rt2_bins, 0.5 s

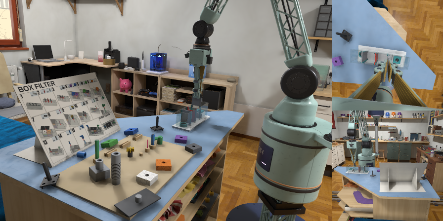R 393 -318 156, -1 -1 -100, -60 -80 1, 3. Base. Camera 751 1014 465, -14 -95 -29, -99 13 6

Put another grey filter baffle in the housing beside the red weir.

0 128 128 101 128 128 128 255 128 128 128
